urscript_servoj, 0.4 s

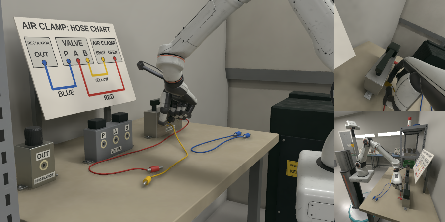R joints 16 28 103 -63 51 109, 642 -281 42, 24 2 -97, -13 -99 -5, 4, tips 23 48 154, 28 83 158, 9 64 89, -14 62 79, -31 60 72. Torso joints 497. Base. Camera 190 891 338, 35 -92 -19, -93 -36 0
servoj([0.2823, 0.4820, 1.7893, -1.1066, 0.8836, 1.8947])
rq_move(248)
set_thumb([0.023, 0.048, 0.154])
set_index([0.028, 0.083, 0.158])
set_middle([0.009, 0.064, 0.089])
set_ring([-0.014, 0.062, 0.079])
set_little([-0.031, 0.060, 0.072])
set_torso([0.497])
set_base([0.000, 0.000, 0.0000])

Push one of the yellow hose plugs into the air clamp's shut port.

servoj([0.2649, 0.5074, 1.7411, -1.0810, 1.0115, 1.8340])
rq_move(255)
set_thumb([0.025, 0.053, 0.154])
set_index([0.026, 0.080, 0.155])
set_middle([0.009, 0.062, 0.106])
set_ring([-0.014, 0.058, 0.094])
set_little([-0.030, 0.056, 0.085])
set_base([0.000, 0.000, -0.0001])
